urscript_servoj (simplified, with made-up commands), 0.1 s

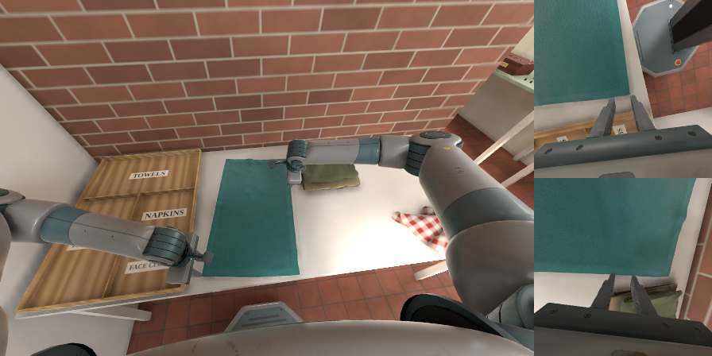R joints 71 33 -98 98 53 -70 -10, 656 -171 891, 31 -3 -95, 94 -11 31, 36. L joints 69 45 -119 139 41 -76 8, 336 202 873, 8 -1 -100, -99 12 -8, 36. Torso joints 851. Base. Head -7 51. Camera 132 -8 1571, 63 -7 -78, -11 -99 0
right: servoj([1.2434, 0.5822, -1.7160, 1.7048, 0.9183, -1.2235, -0.1692])
right: rq_move(183)
left: servoj([1.2039, 0.7828, -2.0696, 2.4294, 0.7214, -1.3335, 0.1464])
left: rq_move(183)
set_torso([0.851])
set_base([0.000, 0.000, 0.0000])
set_head([-0.1137, 0.8838])

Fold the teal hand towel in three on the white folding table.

right: servoj([1.2249, 0.6277, -1.7318, 1.8852, 0.9169, -1.2981, -0.0610])
left: servoj([1.2015, 0.7744, -2.0658, 2.4222, 0.7315, -1.3324, 0.1519])
set_base([0.000, 0.000, 0.0001])
